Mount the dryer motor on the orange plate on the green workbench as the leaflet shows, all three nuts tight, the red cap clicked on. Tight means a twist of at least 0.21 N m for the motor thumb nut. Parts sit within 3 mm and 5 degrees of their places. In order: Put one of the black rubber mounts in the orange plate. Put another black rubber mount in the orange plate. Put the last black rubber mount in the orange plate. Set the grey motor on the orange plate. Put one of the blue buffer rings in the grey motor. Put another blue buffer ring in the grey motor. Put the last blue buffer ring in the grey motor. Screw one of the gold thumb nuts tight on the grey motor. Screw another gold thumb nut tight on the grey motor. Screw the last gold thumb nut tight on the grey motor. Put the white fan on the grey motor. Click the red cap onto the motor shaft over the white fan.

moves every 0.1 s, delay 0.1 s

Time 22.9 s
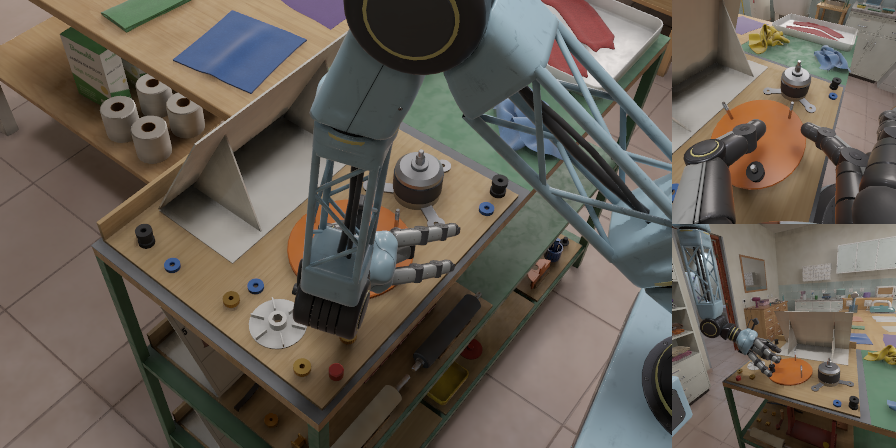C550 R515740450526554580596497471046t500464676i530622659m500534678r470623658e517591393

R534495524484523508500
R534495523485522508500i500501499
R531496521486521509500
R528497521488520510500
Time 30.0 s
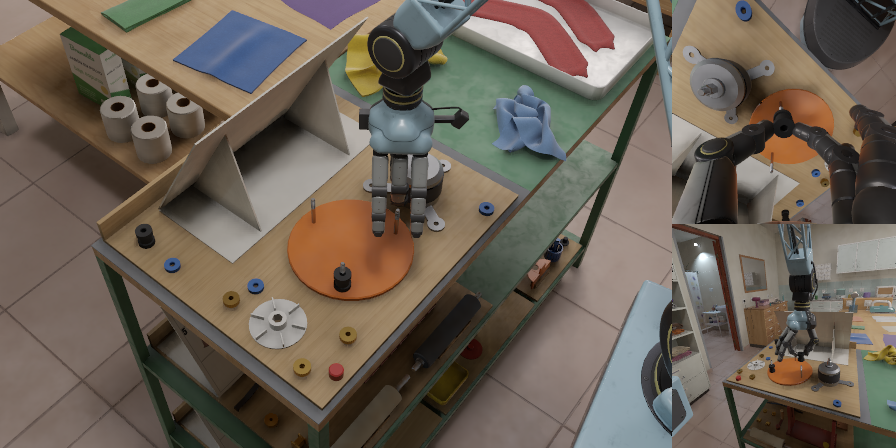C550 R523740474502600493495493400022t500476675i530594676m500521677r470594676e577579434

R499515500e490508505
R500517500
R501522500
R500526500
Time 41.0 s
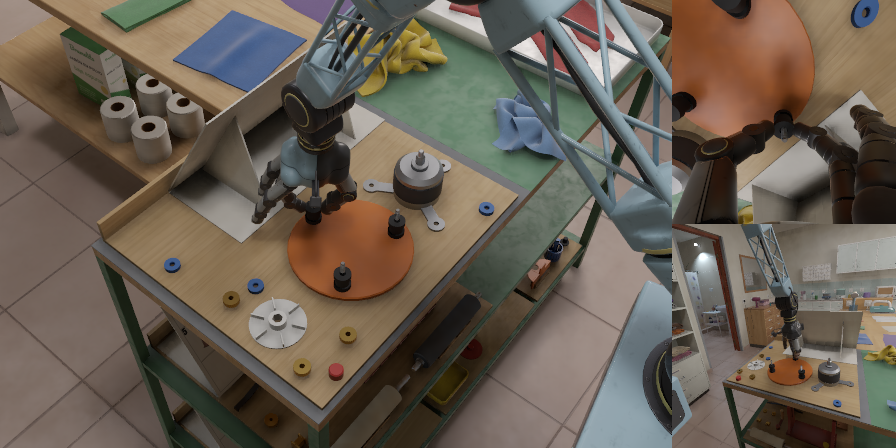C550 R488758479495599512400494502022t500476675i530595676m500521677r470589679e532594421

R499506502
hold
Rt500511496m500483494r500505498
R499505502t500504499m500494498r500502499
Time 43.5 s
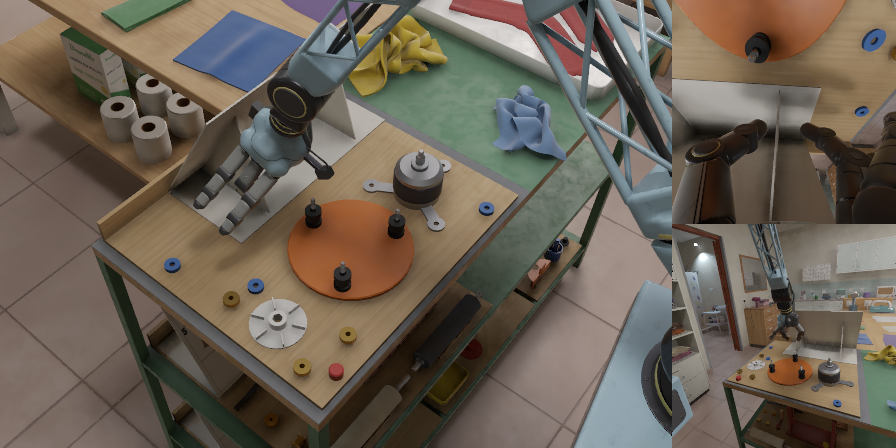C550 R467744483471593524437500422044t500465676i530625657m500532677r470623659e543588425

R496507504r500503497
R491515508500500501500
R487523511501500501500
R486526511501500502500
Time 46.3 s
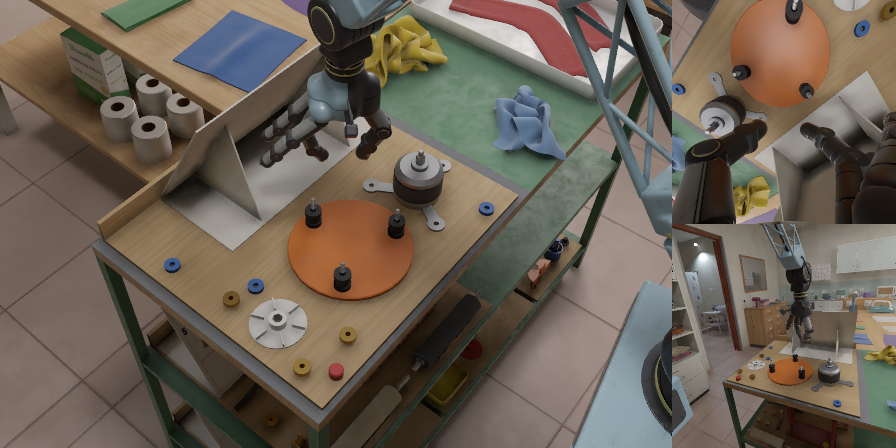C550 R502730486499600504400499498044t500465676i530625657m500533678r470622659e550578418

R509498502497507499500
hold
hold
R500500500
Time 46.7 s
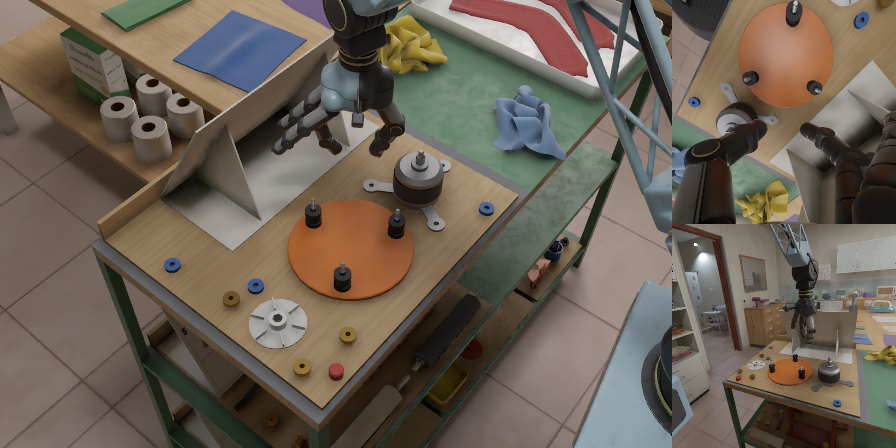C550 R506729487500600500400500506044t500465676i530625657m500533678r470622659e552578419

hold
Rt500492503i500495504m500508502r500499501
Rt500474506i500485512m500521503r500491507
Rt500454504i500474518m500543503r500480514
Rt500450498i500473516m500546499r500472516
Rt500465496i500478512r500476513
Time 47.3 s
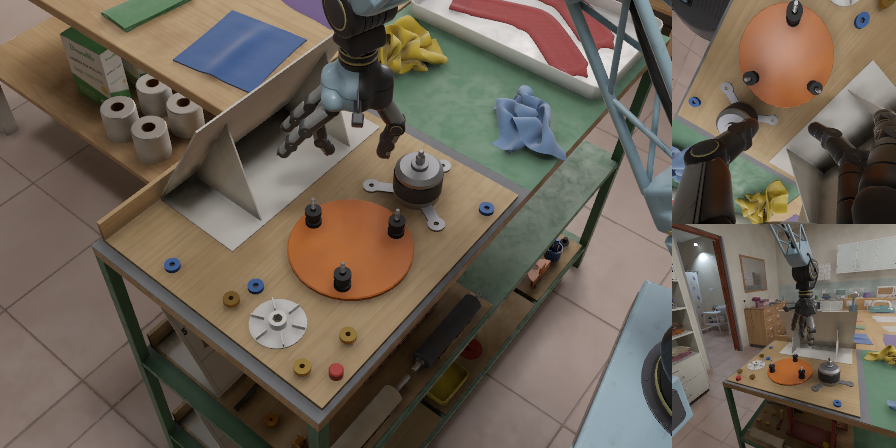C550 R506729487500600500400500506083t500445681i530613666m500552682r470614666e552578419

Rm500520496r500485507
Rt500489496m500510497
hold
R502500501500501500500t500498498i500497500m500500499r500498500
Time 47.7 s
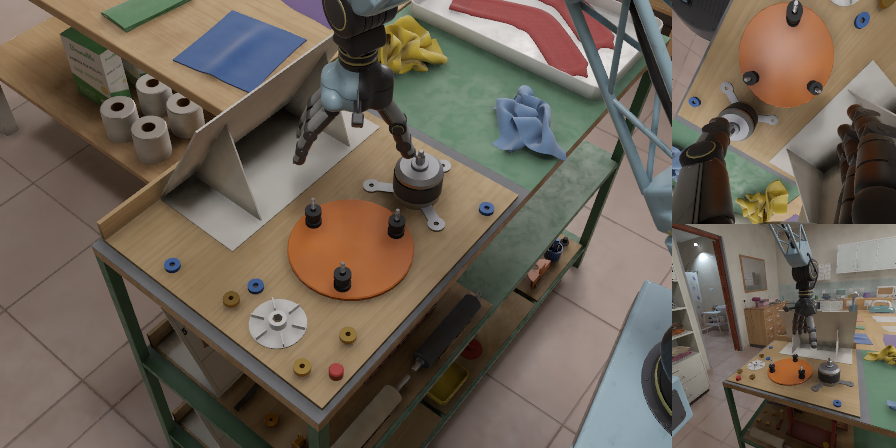C550 R506729487500600500400500506152t500411678i530591678m500588679r470591678e552578419

R511503505500506500500t500504499i500494500m500495500r500494500
R522508509500513500500t500508500i500492500m500492500r500492500
R537512515500522500500t500510500i500490500m500490500r500490500
R548514521500528500500t500510500i500490500m500489500r500490500
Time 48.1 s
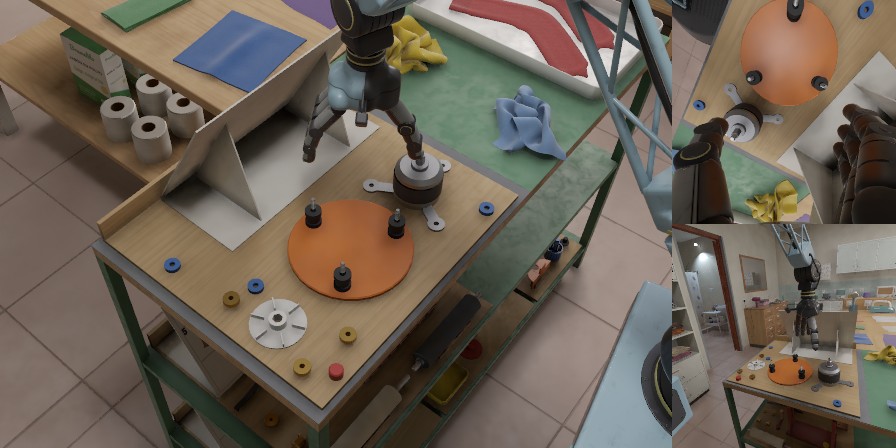C550 R511731489500600500401500516149t500413676i530585679m500585678r470585678e553578420

R550515522500530500500t500509500i500489500m500489500r500489500
R545515520500528500500t500507499i500490499m500490499r500489499
R532511514500520500500t500506499i500497499m500496499r500496499
R520507509500512500500t500506500i500497500m500497500r500496500
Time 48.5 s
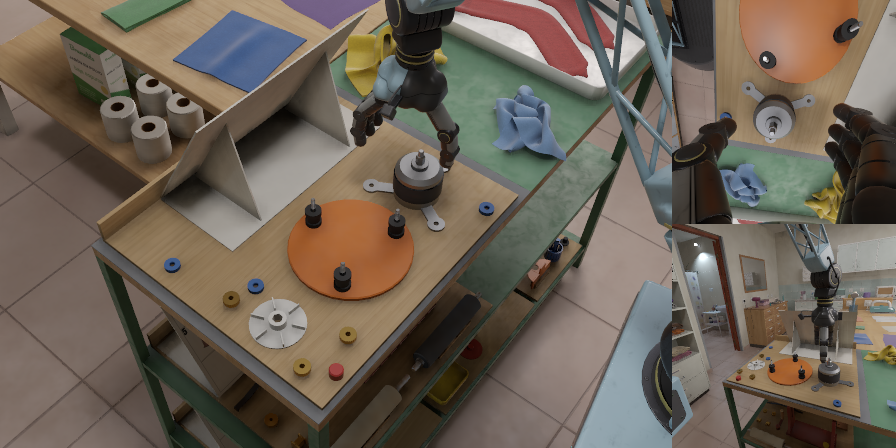C550 R530737498500600500416500555125t500423677i530572679m500571678r470572678e556581426

R509503503t500499500i500498500m500498500
R502501501500502499500t500507502i500492501m500493501r500492501
Rt500499500i500498500m500499500r500499500
Rt500504499
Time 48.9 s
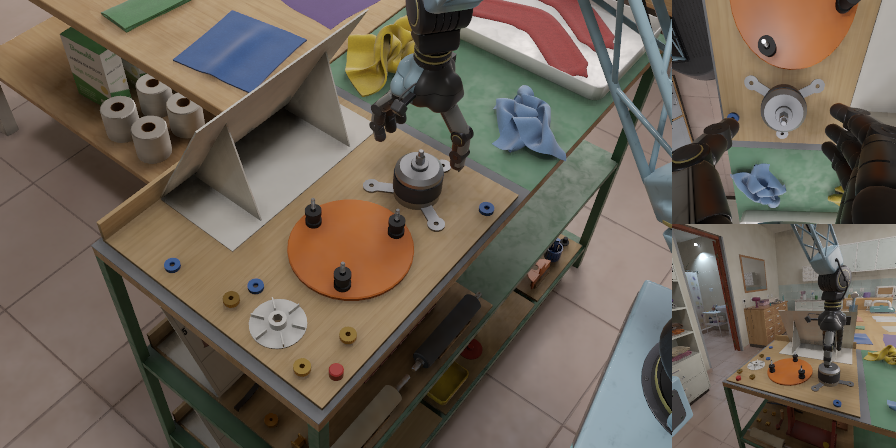C550 R536739500500600500423500564118t500426676i530568678m500567678r470568678e557582428

Rt500501499
hold
Ri500501500
hold
R500502500
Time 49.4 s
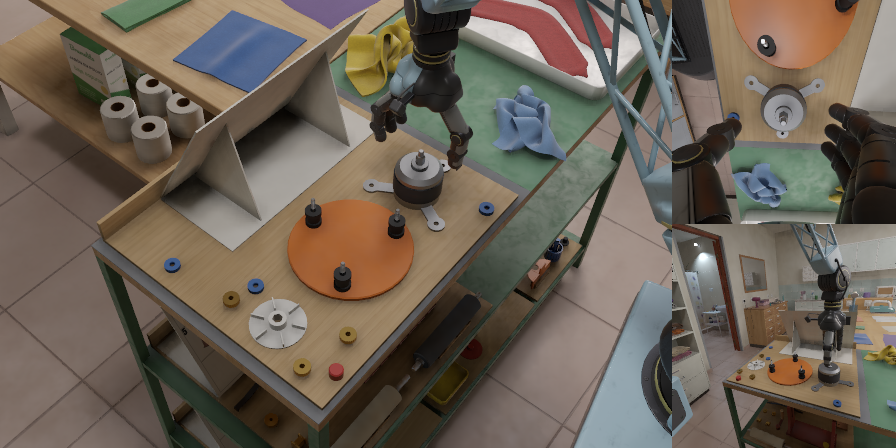C550 R535739500500600500423501564114t500430676i530567678m500567678r470567678e556582428

R500512500
R500522501501499501500
R500529502
R500530501
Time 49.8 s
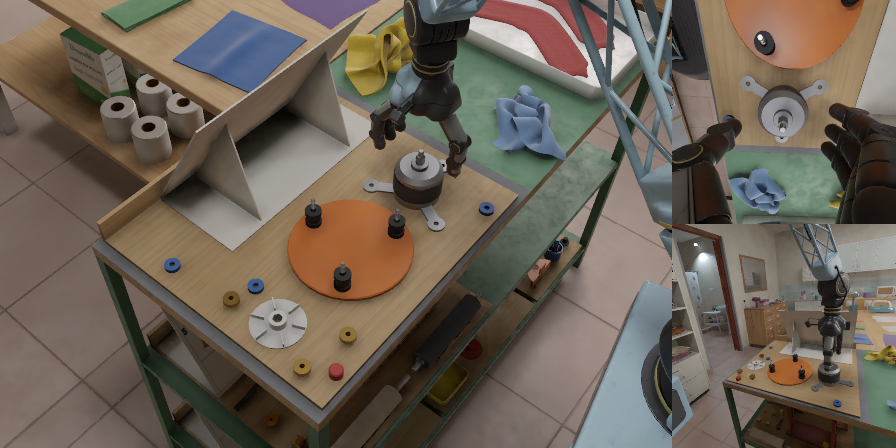C550 R535745501500600500423500563114t500430676i530568678m500567678r470567678e556585431

R500530501500500500500
R500529501
R500523500
R500516499
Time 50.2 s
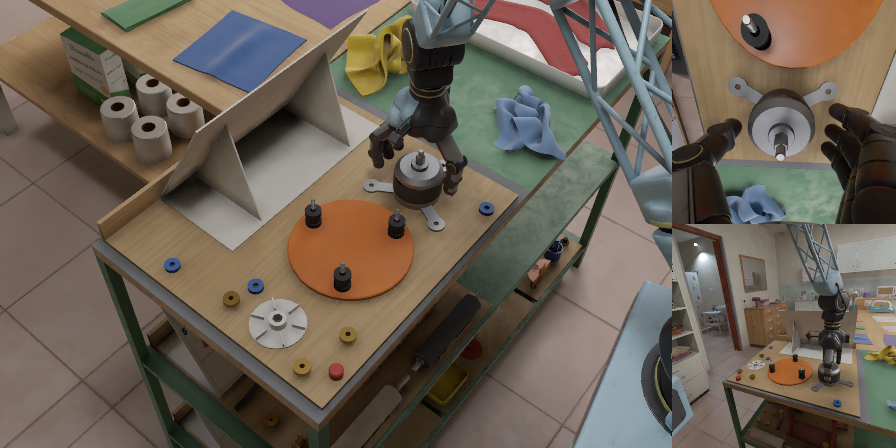C550 R535758501500600500423500563114t500430676i530568678m500567678r470567678e553592438

R500508499
Re496502500
hold
hold
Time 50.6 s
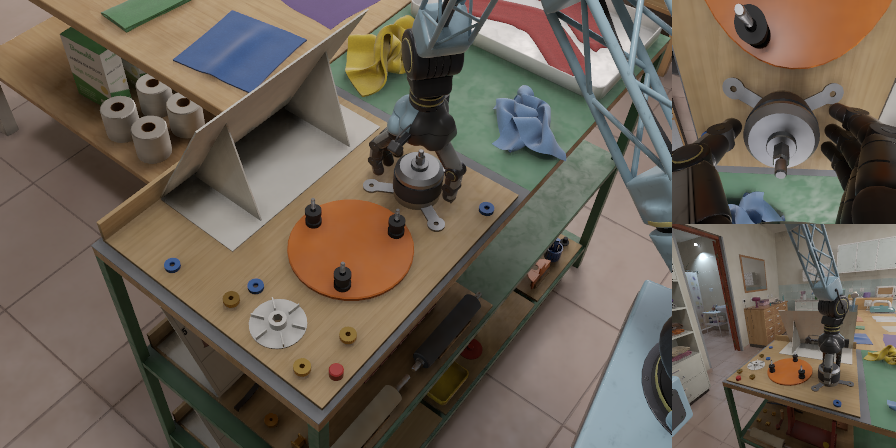C550 R535761501500600500423500563114t500430676i530568678m500567678r470567678e552595440

Rt500502500i500499500m500498500r500498500
Rt500506500i500495500m500495500r500495500
Rt500509500i500492500m500491500r500492500
Rt500511500i500489500m500489500r500489500
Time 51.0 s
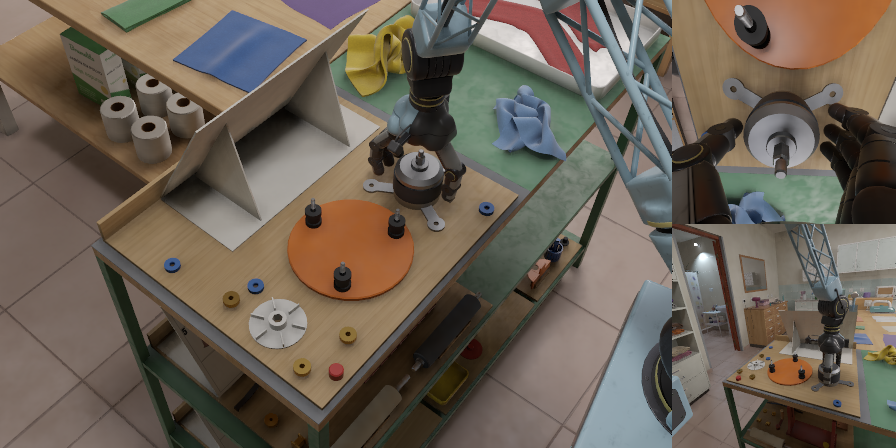C550 R535761501500600500423500563109t500432676i530565678m500565678r470565678e552595439

Rt500509500i500489500m500488500r500488500
Ri500488500m500488500r500488500
Rt500494500i500488500m500488500r500488500
Rt500493500i500488500m500499500r500488500
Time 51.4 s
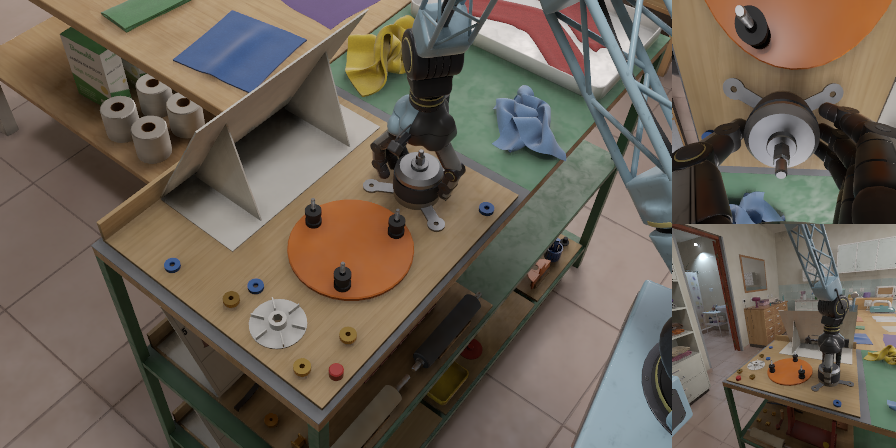C550 R535761501500600500423500563089t500440676i530552678m500552678r470551678e552595439

Ri500488500m500501500r500488500
Rt500507500i500499500m500498500r500499500
Rt500519499i500497499m500491499r500498499
Rt500529498i500493499m500486499r500494499
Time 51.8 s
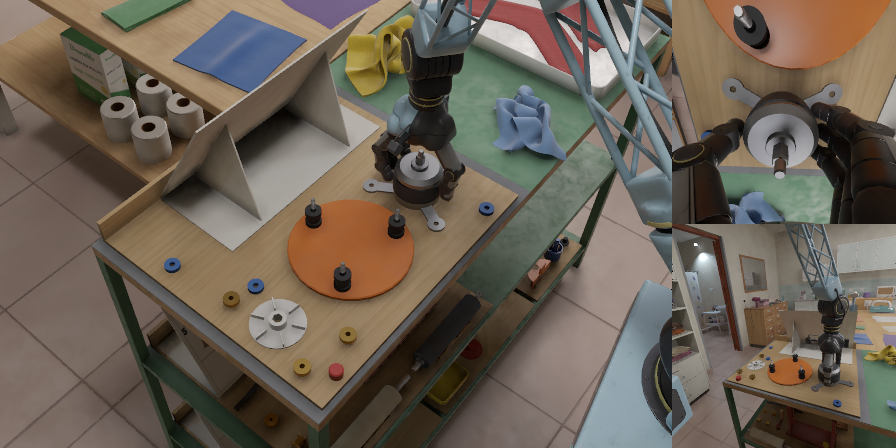C550 R535761501500600500423500563091t500437676i530544678m500552678r470542678e552595439

Rt500527497i500490498m500485498r500491498
R499497501t500528497i500486498m500480498r500488498
R499488501i500485498
R498476500
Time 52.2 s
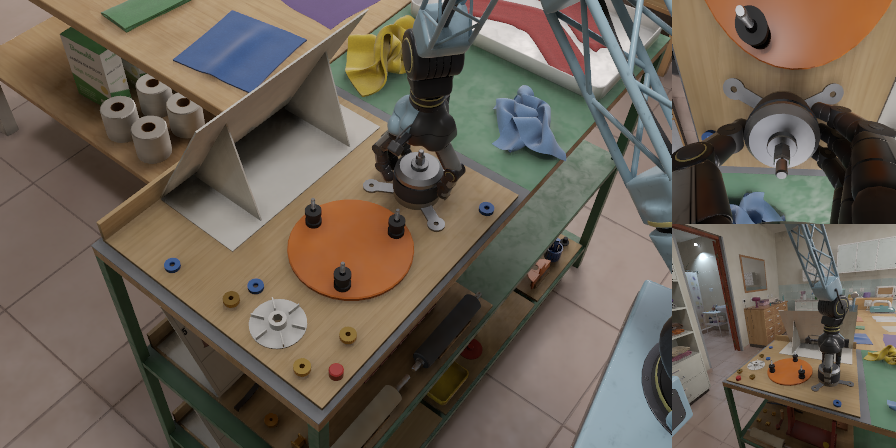C550 R535761501500600500423500563085t500442676i530543678m500551678r470541678e552595440

R498464499t500528496i500487498m500481498
R499453498500501500500
R498451497500502500500
R495452494500503500500
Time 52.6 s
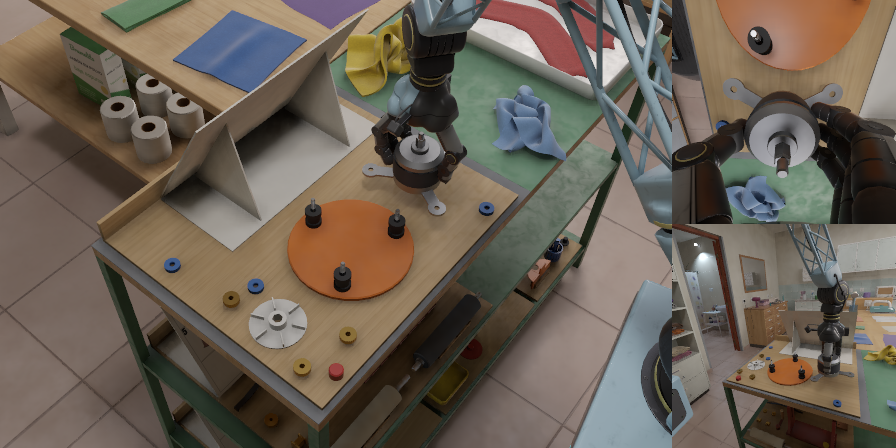C550 R535747501500600501423499564085t500443676i530543678m500551678r470541678e554588433

R490455487499505499500
R485456481499508499500
R475463471500512500500
R467472462500516500500
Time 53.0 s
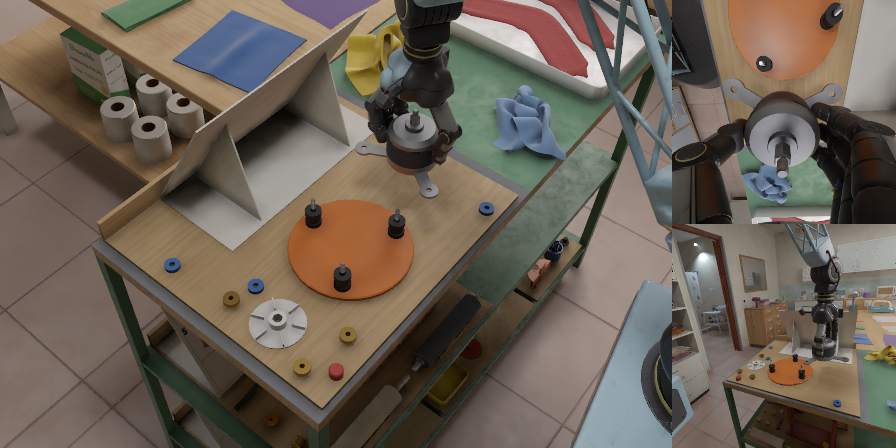C550 R530730495500600500430500571085t500443676i530543678m500551678r470541678e555578421

R460483455499518500500
R458491454499520500500
R460496456500520500500
R464498461500517500500
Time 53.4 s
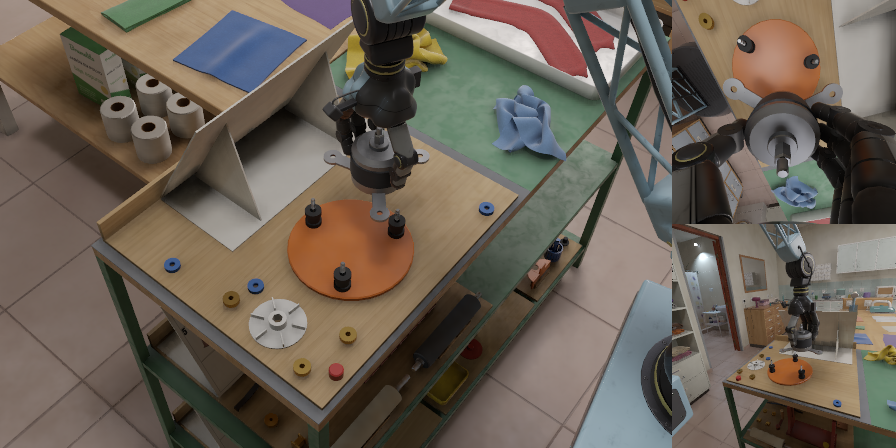C550 R513726476500600500452500588085t500443676i530543678m500551678r470541678e549572406

R476503473499511500500e481505483
R489508487499505500500e486508495
R498505497e494505501
Re500501502
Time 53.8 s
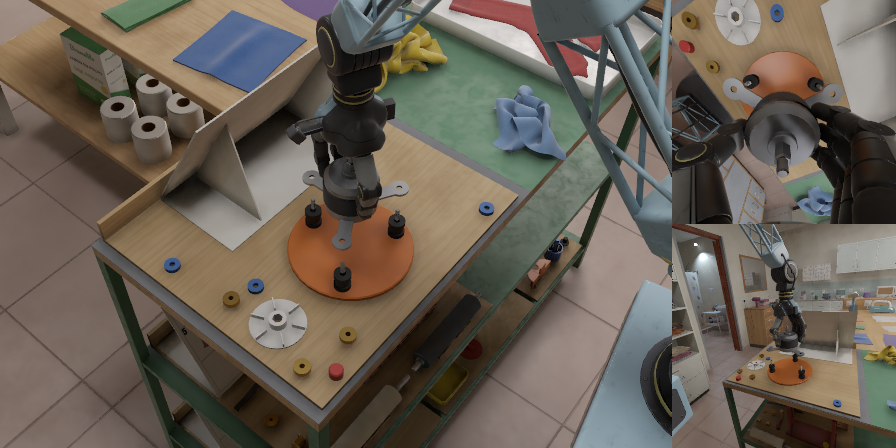C550 R504730466500600500466500594085t500443676i530543678m500551678r470541678e540574398

hold
hold
hold
hold
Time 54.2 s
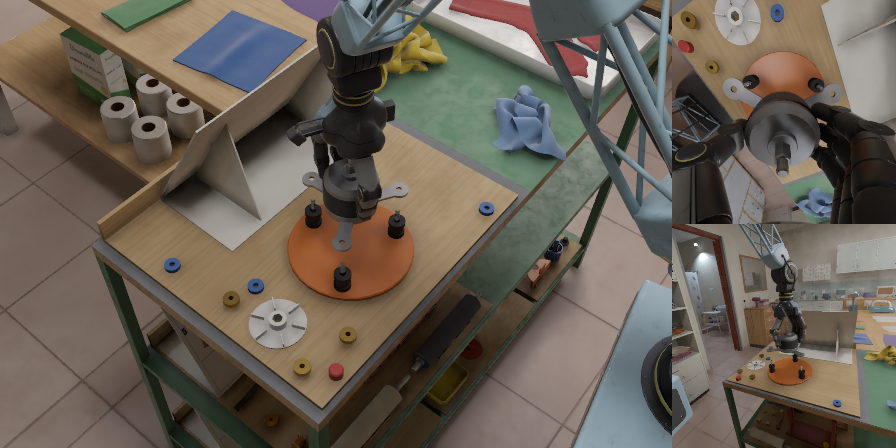C550 R504730466500600500465500594085t500443676i530543678m500551678r470541678e540574398

hold
hold
hold
R501494499
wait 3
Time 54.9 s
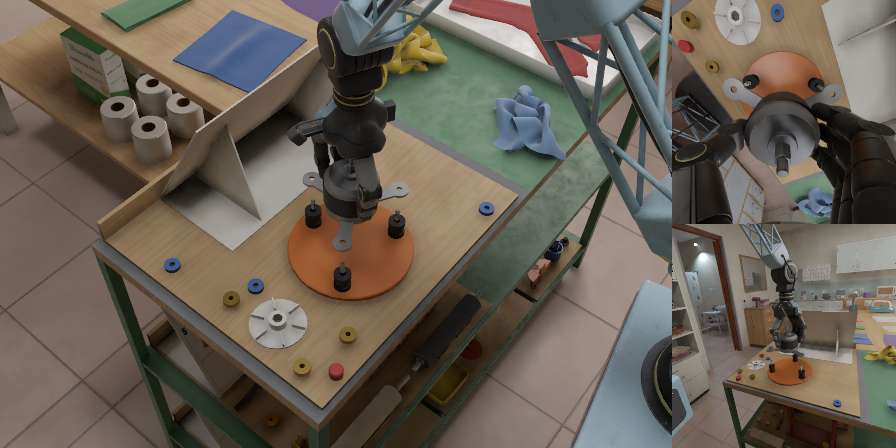C550 R504730466500600500465500594085t500443676i530543678m500551678r470541678e540574398

R501504500
R502514500
R502520500500501500500
R501518500
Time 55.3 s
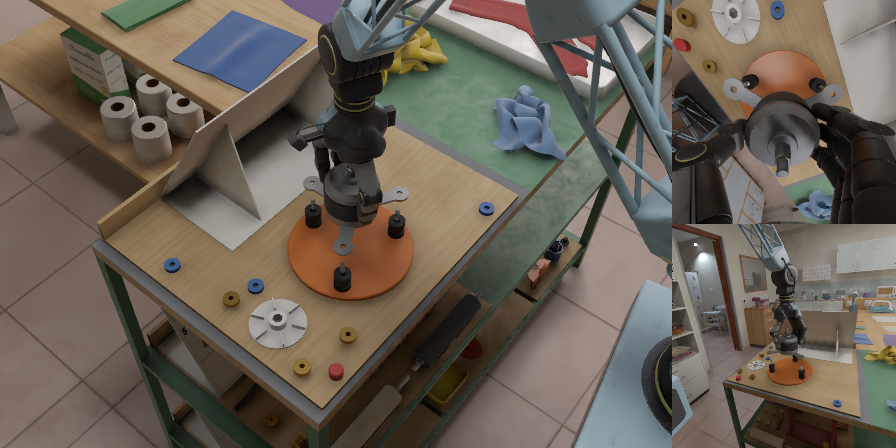C550 R505734466500600500465500594085t500443676i530543678m500551678r470541678e538576400

R501512499
R500506499
R500503499
R500503499
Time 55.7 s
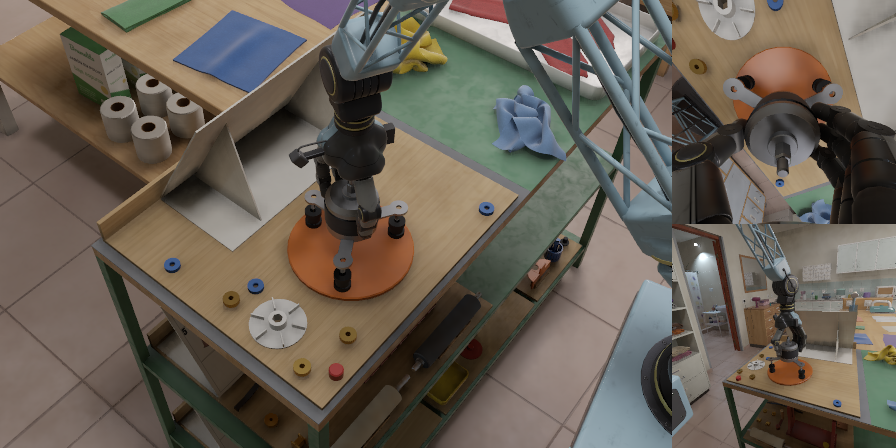C550 R505742466500600500466500594085t500443676i530543678m500551678r470541678e535580404

R501506499
R501509499
R501508499
R501504500
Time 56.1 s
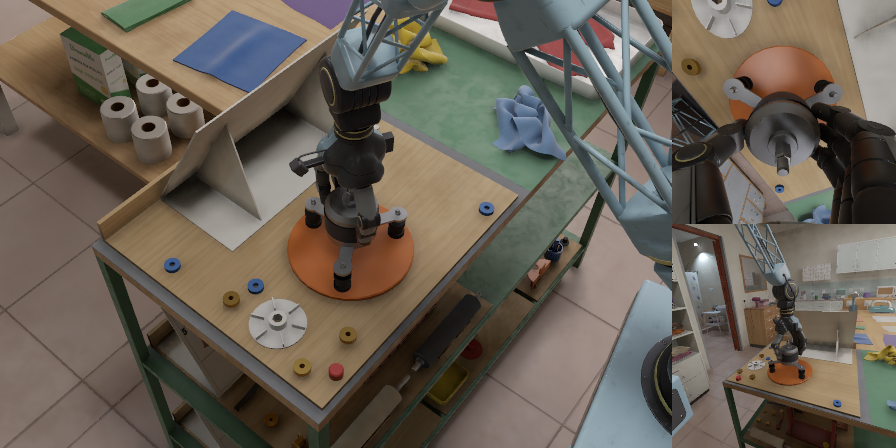C550 R505747466500600500466500594085t500443676i530544678m500552678r470541678e533583406

R501499500
hold
hold
R501500499t500514499i500493499m500490499r500495499
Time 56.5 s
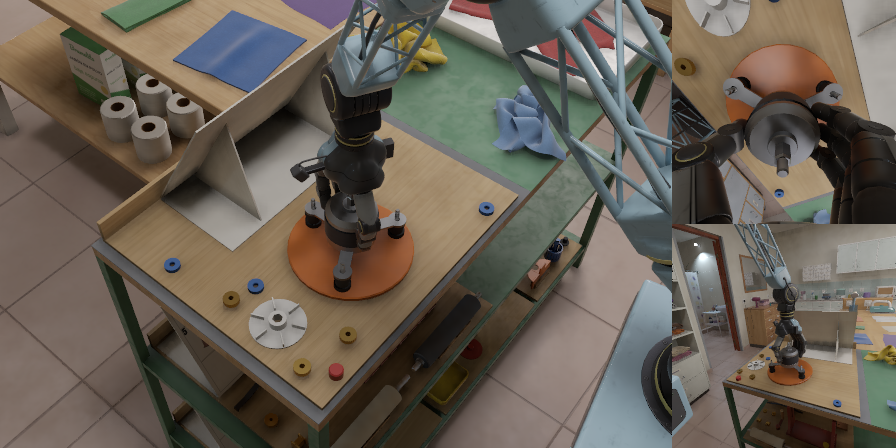C550 R505749466500600501466499594085t500443676i530543678m500552678r470541678e533584408

R501499499t500501500i500499500m500500501r500500501
Rt500497500i500502500m500504500r500502500
R499498499t500495500i500503500m500505500r500505500
R500491499i500503500r500504500
